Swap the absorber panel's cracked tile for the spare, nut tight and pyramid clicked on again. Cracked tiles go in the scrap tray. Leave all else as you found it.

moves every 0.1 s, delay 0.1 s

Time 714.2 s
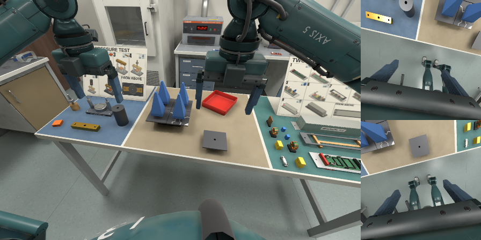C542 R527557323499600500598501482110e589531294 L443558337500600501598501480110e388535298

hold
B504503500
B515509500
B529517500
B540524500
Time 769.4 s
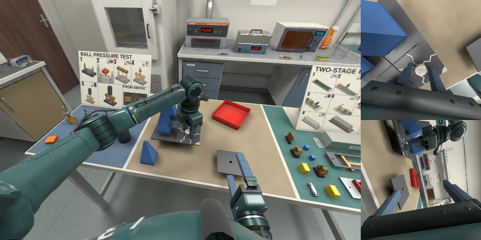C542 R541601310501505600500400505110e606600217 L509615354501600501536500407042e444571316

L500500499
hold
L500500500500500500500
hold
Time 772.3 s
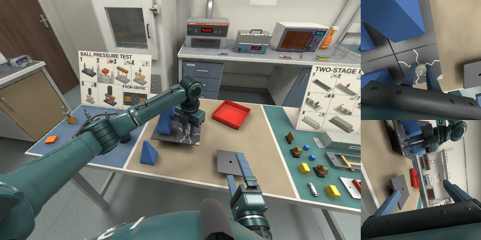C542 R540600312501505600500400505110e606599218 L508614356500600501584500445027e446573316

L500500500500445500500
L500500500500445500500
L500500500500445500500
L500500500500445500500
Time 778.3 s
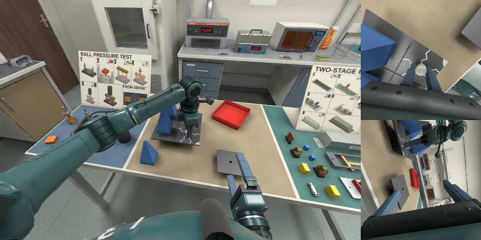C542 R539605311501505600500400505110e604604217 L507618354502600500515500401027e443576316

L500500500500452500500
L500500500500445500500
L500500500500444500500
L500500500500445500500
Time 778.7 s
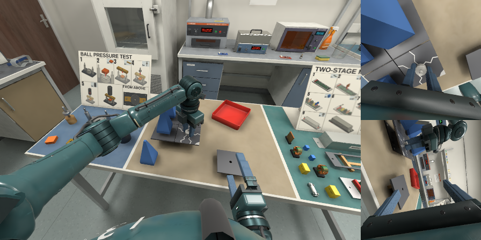C542 R540600312501505600500400505110e606599218 L508614356501600501569500428027e446574315

L500500500500445500500
L500500500500445500500
L500500500500445500500
L500500500500444500500
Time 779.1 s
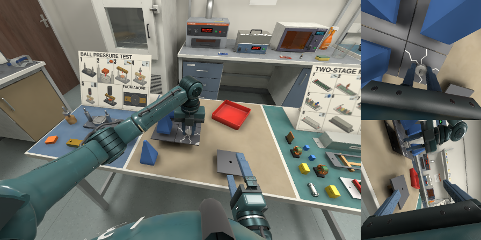C542 R539605311501505600500400505110e604604217 L506618355500600502600500503027e448584311

L500500500500445500500
L500500500500445500500
L500500500500445499500
L500500500500445499500
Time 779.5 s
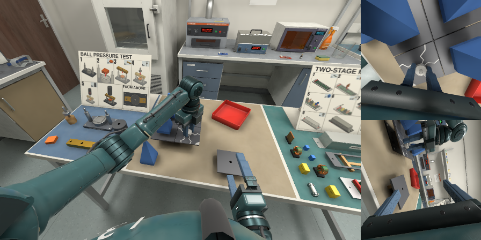C542 R539605311501505600500400505110e604604217 L506618354499600501564500577027e453588308

L500500500500446500500
L500500500500454500500
L500500500500475500500
hold
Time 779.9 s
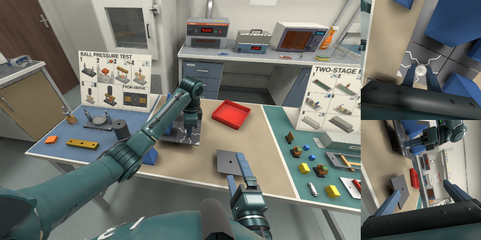C542 R539605311501505600500400505110e604604217 L506618354499600500491500600027e459591304

hold
L500499500500500500500e495497504
L500498500e489493508
Le492494506
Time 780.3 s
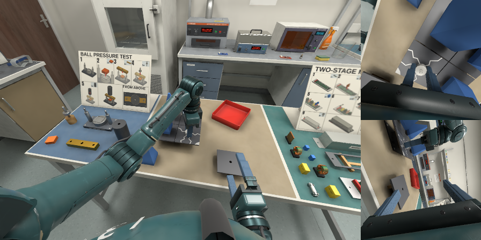C542 R540600312501505600500400505110e606599218 L507614355499600499485500599027e459586306

hold
hold
L500500500500500500515
hold
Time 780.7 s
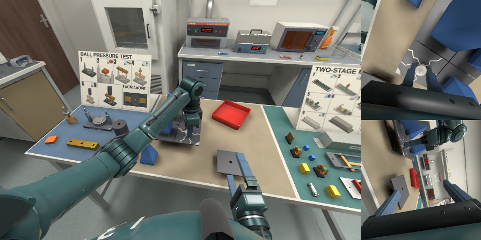C542 R539605311501505600500400505110e604604217 L506618354499600499485500599027e456590306

hold
hold
hold
hold
L500500500500507500500
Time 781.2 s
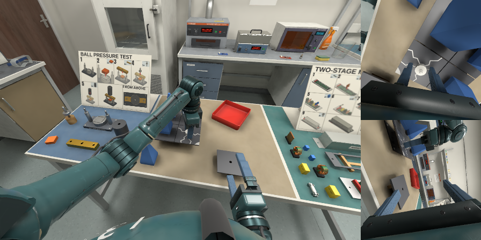C542 R539605311501505600500400505110e604604217 L506618354499600499485500599042e456590306

L500500500500530500500
L500500500500550500500
L500500500500557500500
L500500500500559500500
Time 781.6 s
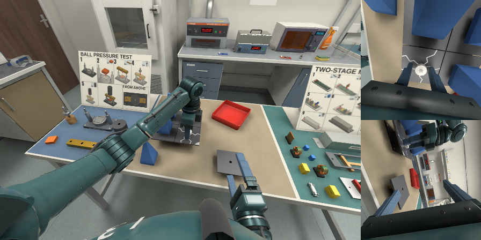C542 R539605311501505600500400505110e604604217 L506618354498600500536500593042e453588308

L500500500500559500500
L500500501500558500500
L500500501500559500500
L500500500500559500500
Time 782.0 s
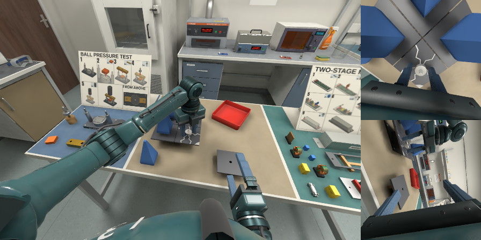C542 R539605311501505600500400505110e604604217 L506618355499600502595500530042e448584311

L500499500500559500500
L500499500499559500500
L500500500499559500500
L500501499500560500500
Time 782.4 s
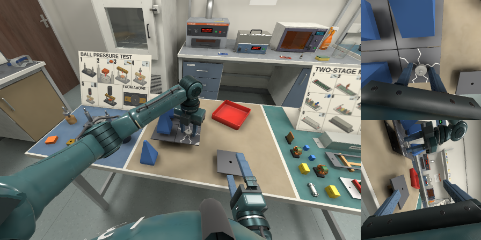C542 R539605311501505600500400505110e604604217 L506618355501600501583500444042e445580314

L501500500500559500500
L500500500500552500500
L500500500500529500500
L499500500500509500500
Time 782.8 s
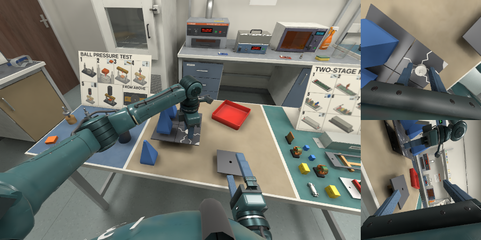C542 R539605311501505600500400505110e604604217 L507618354501600501518500402042e443576316

hold
hold
hold
L501500499500500500496
hold
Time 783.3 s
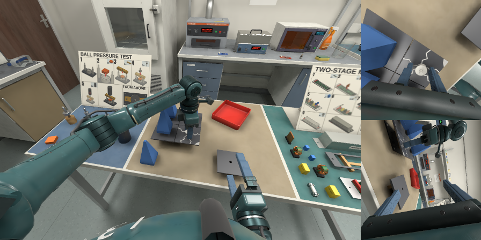C542 R539605311501505600500400505110e604604217 L506618354502600501515500401041e442575316

L500500500500500500496
hold
L500500500500500500496
L500500500
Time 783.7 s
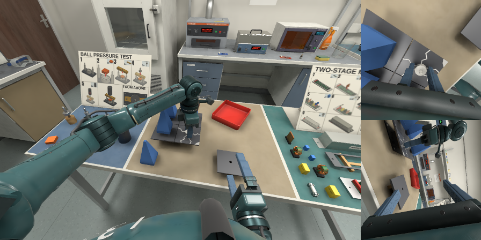C542 R539605311501505600500400505110e604604217 L507618354502600501515500401030e442575316

L500500500500500500496
hold
L500500500500500500496
hold
L500500500500500500496
hold
hold
L500500500500500500505
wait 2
L500500500500493500500
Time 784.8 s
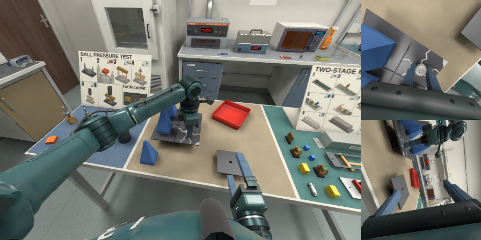C542 R539605311501505600500400505110e604604217 L507618354502600500515500401027e443575316

L500500500500472500500
L500500500500453500500
L500500500500446500500
L500500500500445500500
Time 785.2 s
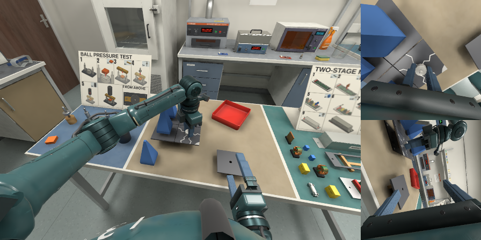C542 R539605311501505600500400505110e604604217 L507618355501600501552500414027e443577315

L500500500500445500500
L500500500500445500500
L500500500500446500500
L500500500500461500500
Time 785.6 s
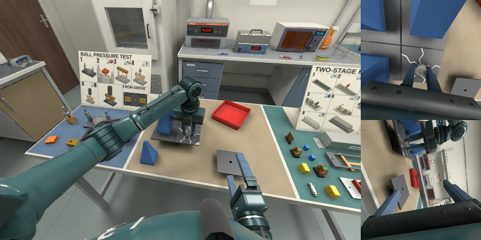C542 R539605311501505600500400505110e604604217 L506618355500600502598500481027e446582312

L500500500500484500500
hold
L500500500500500500500
hold
L500499500
L500498500e497496503
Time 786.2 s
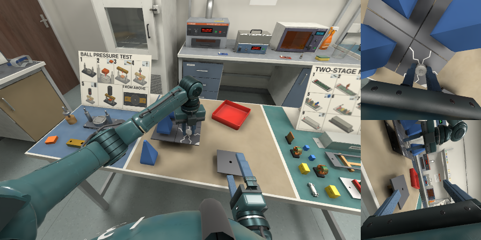C542 R539605311501505600500400505110e604604217 L506618355499600502599500516027e448584311

hold
hold
hold
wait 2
L500499500e497496502
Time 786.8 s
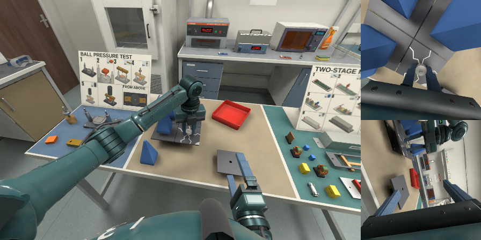C542 R540600312501505600500400505110e606599218 L508613356500600502599500515027e449578313

Le496494503
L500499500
hold
L500499500
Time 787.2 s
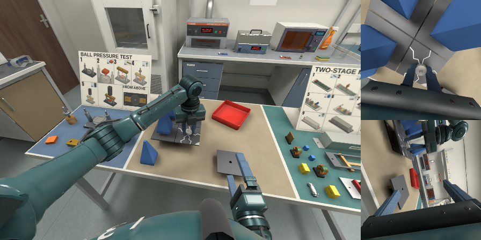C542 R539605311501505600500400505110e604604217 L506618355499600502599500515027e446582312

hold
L500499500
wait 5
L500499500
L500498500e498497502
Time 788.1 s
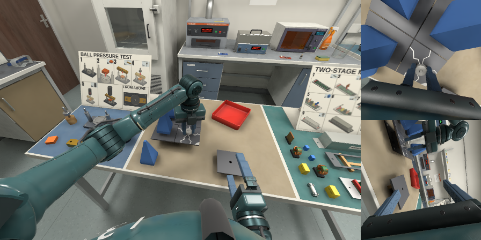C542 R539605311501505600500400505110e604604217 L506617355500600502599500515027e446582313

L500496500e497494504
L500496500e497493504
L500495500e497493504
L500494500e497493504
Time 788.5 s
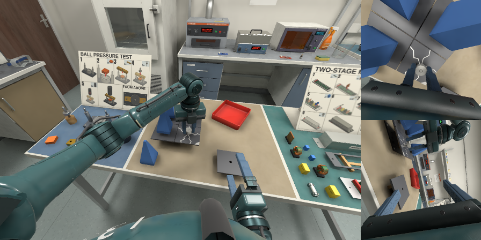C542 R539605311501505600500400505110e604604217 L506616355500600502599500515027e445579314

L500492500e498492504
L500491500e498491504
L500490500e498490504
L500488500e498489505
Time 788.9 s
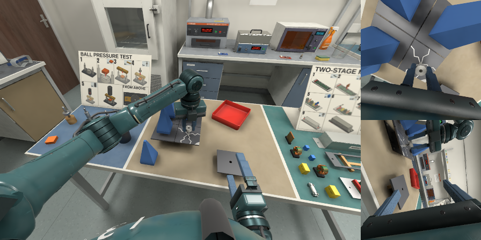C542 R539605311501505600500400505110e604604217 L506612355499600502599500515027e444576315

L500486500e497486506
L500483500e496483507
L500480501e496480507
L500479500e497480506
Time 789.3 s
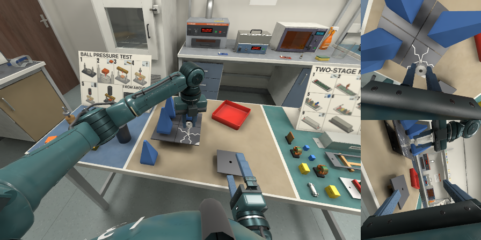C542 R539605311501505600500400505110e604604217 L506606355499600502599500515027e443570318

L500479500e497479506
L500481500e497480505
L500485500e498483504
L500488500e499486503
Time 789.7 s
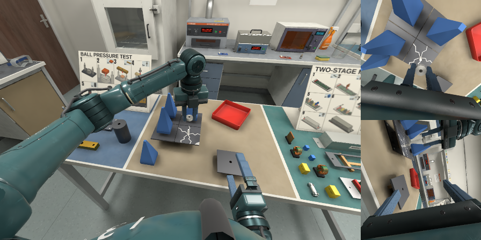C542 R539605311501505600500400505110e604604217 L506597355500600502599500515027e442561321

L500492500e499490502
L500495500e499494501
Le500496501
hold
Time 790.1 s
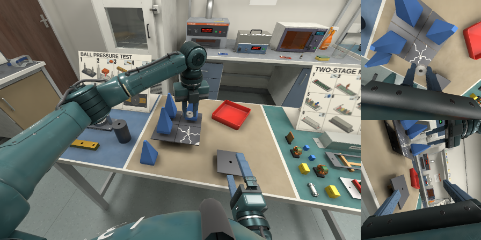C542 R539605311501505600500400505110e604604217 L506593355500600502599500515027e441556321

hold
R496500502500500500494
R492500503500500500481
R487500505
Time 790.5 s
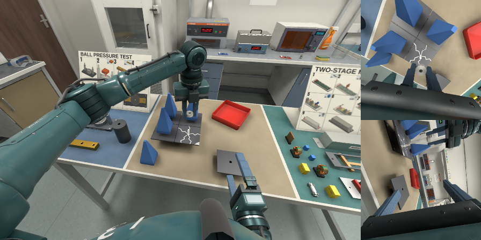C542 R538605311501505600500400505109e603604217 L506593355499600502599500515027e441556321

R482500507499500500474
R478500508
R476500509500499500473
R475501510
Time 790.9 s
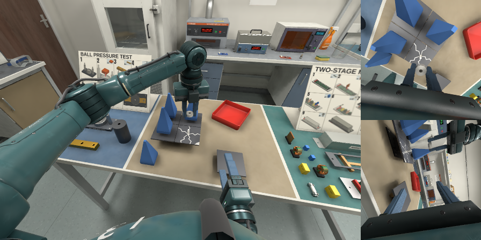C542 R531605314501506600500400506073e596610221 L506593355499600502599500515027e441556321

R475501510499499501473
R476502510
R478503511499500500481e479508515
R480504513
